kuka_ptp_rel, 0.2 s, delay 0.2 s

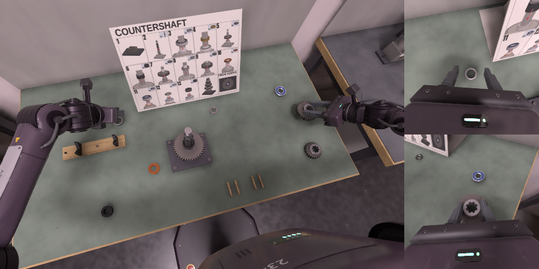R joints 60 96 -100 104 -11 14 -114, 454 -416 918, 59 38 -71, 53 -85 0, 41. L joints 46 56 -53 87 -54 -21 -99, 608 298 923, 48 -15 -87, -31 -95 0, 60. Torso joints 802. Base. Camera 222 103 1577, 33 -13 -94, -26 -96 5

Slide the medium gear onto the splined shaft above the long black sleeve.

R: PTP_REL {A1 0.74, A2 -1.00, A3 3.12, A4 3.53, A5 -4.59, A6 -1.18, A7 -1.05}
R: GRIP(31.2)
